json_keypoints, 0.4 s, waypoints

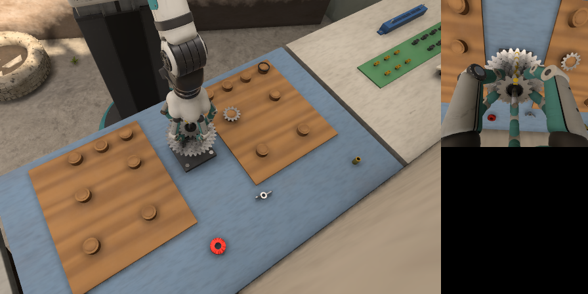R 546 109 136, 0 0 -100, 57 82 0, 63, tips 0 -40 146, 38 -13 146, 23 31 146, -23 32 146, -37 -12 146. Base. Camera 942 21 770, -43 20 -88, 33 94 5
{"arm": {"points": [545.4, 109.3, 256.2, 522.1, 75.3, 136.1, 569.6, 143.3, 136.3], "thumb": [0.0, -39.9, 146.2], "index": [38.2, -12.6, 146.4], "middle": [23.0, 31.4, 146.3], "ring": [-23.4, 31.9, 146.3], "little": [-37.4, -12.4, 146.3]}, "base": [0.0, 0.0, 0.000]}

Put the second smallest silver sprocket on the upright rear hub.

{"arm": {"points": [545.6, 109.5, 255.9, 518.7, 68.9, 136.0, 573.2, 149.0, 135.8], "thumb": [0.0, -46.3, 146.4], "index": [43.8, -14.1, 146.4], "middle": [27.1, 37.1, 146.4], "ring": [-27.0, 37.1, 146.4], "little": [-43.7, -14.4, 146.4]}, "base": [-0.2, 0.0, 0.000]}
